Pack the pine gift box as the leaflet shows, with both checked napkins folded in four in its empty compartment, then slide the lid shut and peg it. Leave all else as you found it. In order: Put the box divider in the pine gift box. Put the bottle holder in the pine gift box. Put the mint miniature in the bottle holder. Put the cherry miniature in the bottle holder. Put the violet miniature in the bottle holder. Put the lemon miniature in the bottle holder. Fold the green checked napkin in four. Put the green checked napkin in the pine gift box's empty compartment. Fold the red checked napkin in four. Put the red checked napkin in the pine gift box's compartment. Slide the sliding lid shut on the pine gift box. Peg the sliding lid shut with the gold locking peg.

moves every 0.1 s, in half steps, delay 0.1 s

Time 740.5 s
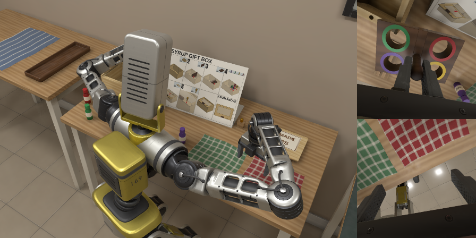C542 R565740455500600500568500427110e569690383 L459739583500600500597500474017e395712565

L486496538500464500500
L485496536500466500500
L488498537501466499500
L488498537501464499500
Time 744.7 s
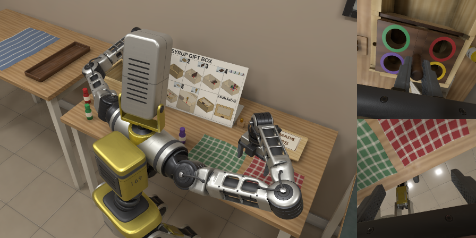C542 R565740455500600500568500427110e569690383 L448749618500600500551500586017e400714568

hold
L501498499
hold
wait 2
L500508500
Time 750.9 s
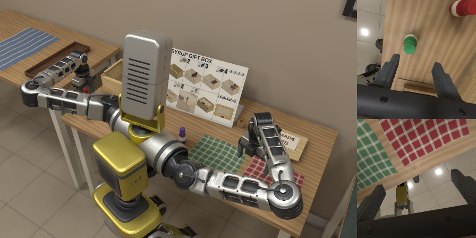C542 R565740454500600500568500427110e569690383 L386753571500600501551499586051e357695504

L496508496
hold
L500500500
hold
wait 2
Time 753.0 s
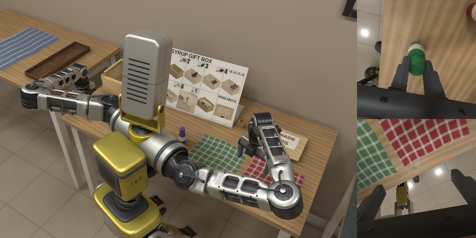C542 R565740455500600500568500427110e569690383 L384768569500600500551500586023e357697504

L515414510
L529420519
L545430529
L552438536e509494561
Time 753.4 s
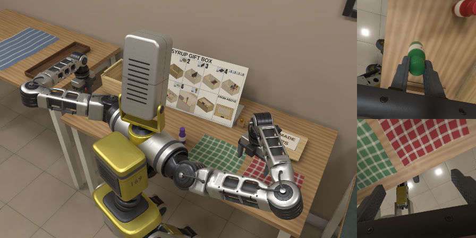C542 R565740455500600500568500427110e569690383 L387751572500600500551500586023e358694505

L557452542
L563466545
L571480545
L578486544
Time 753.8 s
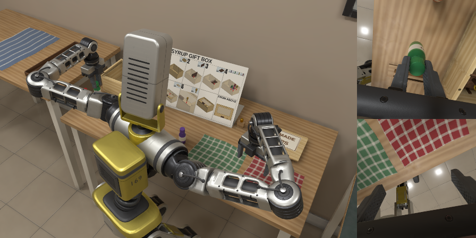C542 R565740455500600500568500427110e569690383 L399740580500600500551500586023e361693520

L580490543
L577492543e539528581
L571496545
L568500551
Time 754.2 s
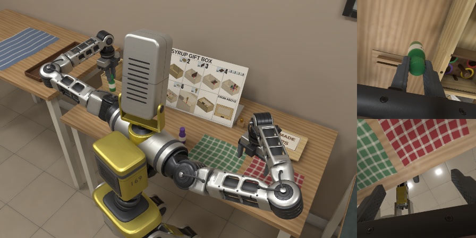C542 R565740455500600500568500427110e569690383 L416738590500600500551500586023e368696538

L561502558
L554504565
L552504569
L548510568e574540557
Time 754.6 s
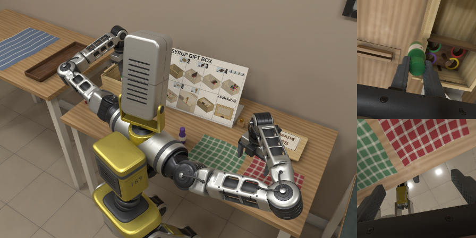C542 R565740455500600500568500427110e569690383 L430738602500600500551500586023e381706555

L532536545
L514562520
L501566504
L497556500
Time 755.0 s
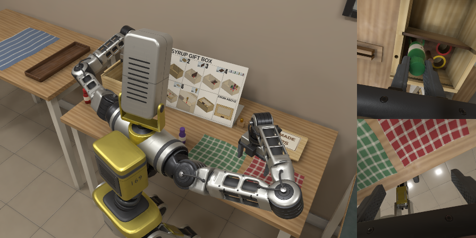C542 R565740455500600500568500427110e569690383 L437746612500600500551500586023e390712562

L497544500
L499534499
L501518499
hold
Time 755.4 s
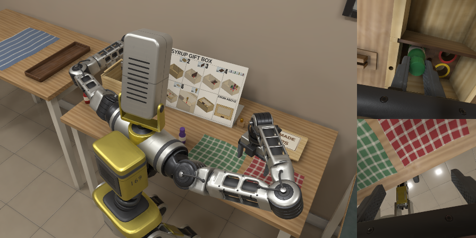C542 R565740455500600500568500427110e569690383 L437756612500600500551500586023e387712561

hold
L501502499
L503504497
hold
hold
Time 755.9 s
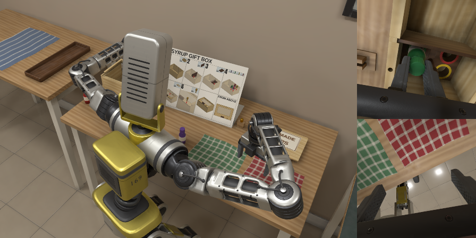C542 R565740455500600500568500427110e569690383 L437757612500600500551500586023e387712560

hold
L500504500
L500508500
L500510500
L500508500
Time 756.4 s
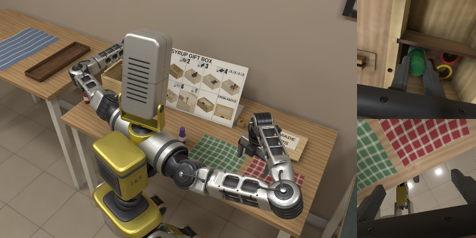C542 R565740455500600500568500427110e569690383 L437758612500600500551500586023e387712560

L500508500
L499510499
hold
hold
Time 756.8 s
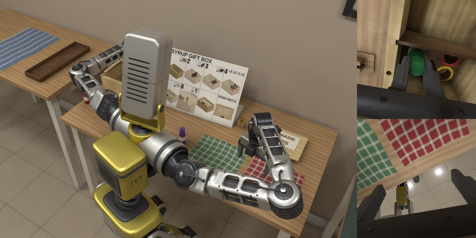C542 R565740455500600500568500427110e569690383 L437761612500600500551500586023e387712560

hold
L499506501
L499512501
L499516501
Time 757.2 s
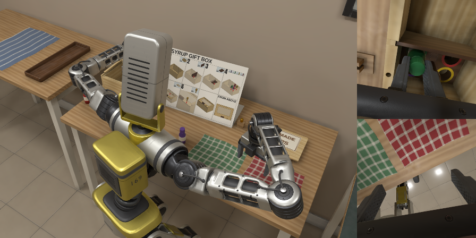C542 R565740455500600500568500427110e569690383 L437762612500600500551500586023e387712560

L499516501
L500516500
L500514500
L500508500
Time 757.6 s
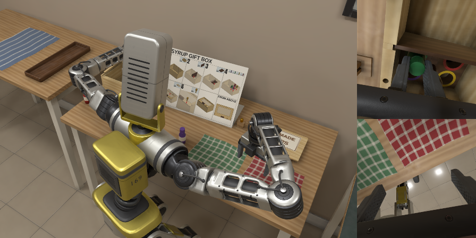C542 R565740455500600500568500427110e569690383 L437765612500600500551500586023e387712560

hold
hold
L500504500500500500515
L500502500500500500507
hold
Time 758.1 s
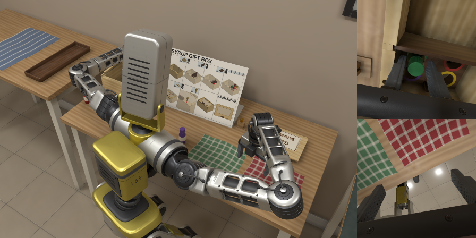C542 R565740455500600500568500427110e569690383 L437766612500600500551500586038e387712560

hold
hold
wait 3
L500458500500500500504
L493418498500500500507
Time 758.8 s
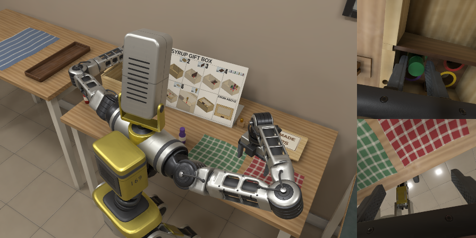C542 R565740455500600500568500427110e569690383 L437765612500600500551500586030e387712560

L471414489
L445436483499500501503
L423466483e451460458
L406490485500500500503
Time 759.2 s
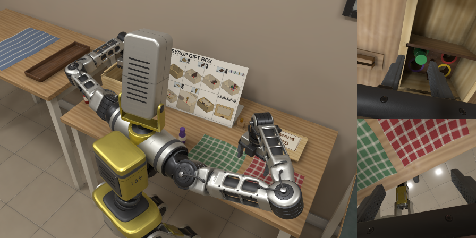C542 R565740455500600500568500427110e569690383 L431749610500600500551500586040e383708557

L401500487e450456442
L403502488500500500503
L403504488
L401504487500500500503
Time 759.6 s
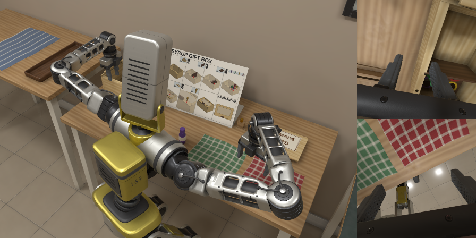C542 R565740455500600500568500427110e569690383 L410748607500600500551500586046e373698545

L401502487
L401504487
L411512485
L424520484
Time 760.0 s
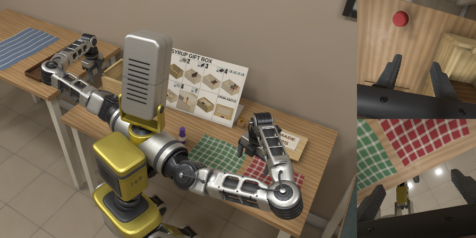C542 R565740455500600500568500427110e569690383 L388749604500600501551499586049e367692535

L442530486
L459534489499498501505
L478524494
L493508498500500500496
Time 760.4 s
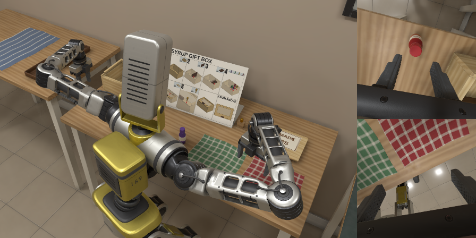C542 R565740455500600500568500427110e569690383 L375755601500600500551500586054e365691530

L500500500
hold
hold
hold
L500526503500500500492
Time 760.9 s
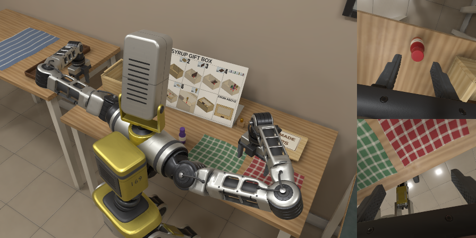C542 R565740455500600500568500427110e569690383 L374756601500600500551500586050e365692530

L500550506500500500486
L498556504
L500546500
L501526499
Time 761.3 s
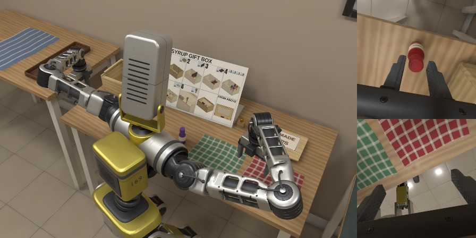C542 R565740455500600500568500427110e569690383 L374766601500600500551500586036e365693532

hold
hold
L500500500500500500464
hold
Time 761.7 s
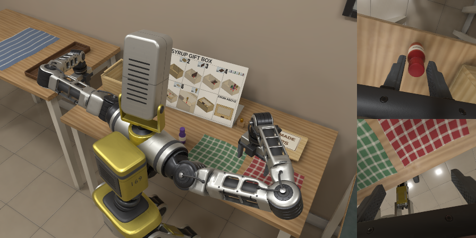C542 R565740455500600500568500427110e569690383 L374768601500600500551500586036e365694532

hold
hold
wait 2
L499462501
L503422503
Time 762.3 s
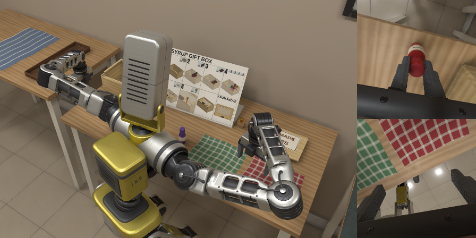C542 R565740455500600500568500427110e569690383 L374767601500600500551500586022e365694532

L514408506e499492496
L528416512
L542424518
L555434520
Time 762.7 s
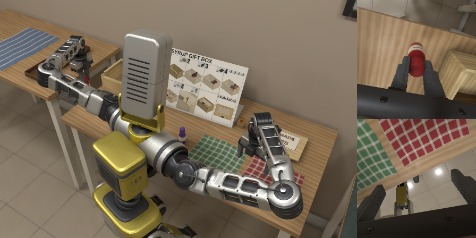C542 R565740455500600500568500427110e569690383 L378748603500600500551500586022e365692532

L567450521
L576466521
L583478520
L586488517
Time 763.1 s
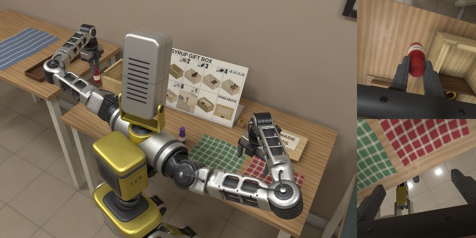C542 R565740455500600500568500427110e569690383 L393738608500600500550500586022e369693539

L587494516
L590494516
L592496518
L587500522
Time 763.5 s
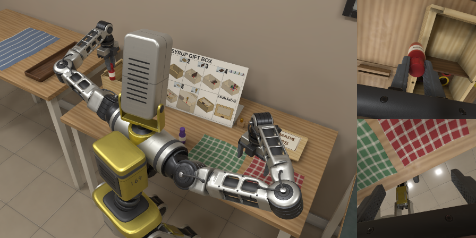C542 R565740455500600500568500427110e569690383 L413736612500600500551500586022e376700550

L573502524
Re500502500 L560502525e558536544
L556500527e554512537
Re499498499 L564500535e563502537
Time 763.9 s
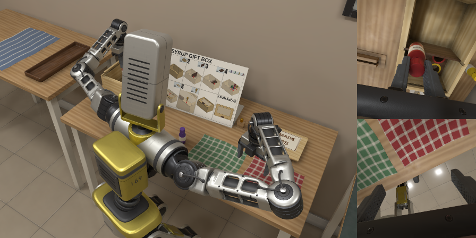C542 R565740455500600500568500427110e569690383 L428737617500600500550500586022e389711562

L573506547
L575506553e585496537
Re503506500 L570516547
L542540529
